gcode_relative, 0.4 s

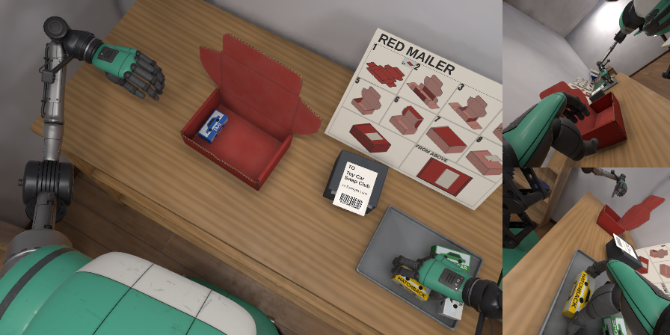R 425 -401 29, 2 7 -100, 21 98 7, 88, tips 15 -6 124, 23 95 126, 6 98 125, -10 40 66, -22 39 59. L 530 336 151, 2 -58 -81, -3 81 -59, 44, tips 15 -18 124, 21 -76 125, 4 -77 126, -13 -77 121, -27 -79 109. Base. Camera 200 -77 960, 31 13 -94, 43 -90 2

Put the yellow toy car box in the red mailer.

T1 G91 G1 X0.0 Y0.0 Z0.0 A0.0 B0.0 C0.0 S77.1
T1 M100 (thumb) -0.8 0.5 2.3
T1 M100 (index) 0.0 -4.1 1.3
T1 M100 (middle) 0.0 -2.7 -0.2
T1 M100 (ring) 0.0 -0.2 -1.9
T1 M100 (little) 0.7 1.0 -2.0
T2 G91 G1 X0.0 Y0.0 Z0.0 A0.0 B0.0 C0.0 S44.4
